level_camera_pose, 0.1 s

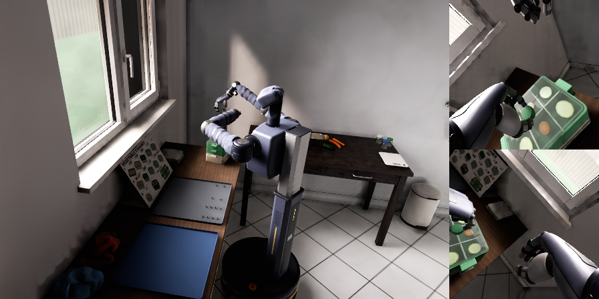R 15 830 2260, 0 100 0, -99 0 -16, 14, tips 15 32 125, 21 61 125, 4 61 126, -12 62 122, -28 63 109. L 18 938 2066, -3 100 0, 83 2 -55, 14, tips 16 -27 124, 16 -66 125, 7 -45 63, -10 -43 56, -22 -42 51. Base. Camera 1119, 2 45 89, 100 -5 0
R504707815500600500401500484014t500500500i500500500m500500500r500500500l500500500 L504735766497600500583502445014t500500500i500500500m500500500r500500500l500500500 B500500500

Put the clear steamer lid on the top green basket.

R504707815500600500401500484023t500491500i500509501m500509500r500509500l500509500 L504735766497600500583502445000t501490498i501509498m500501501l501501501
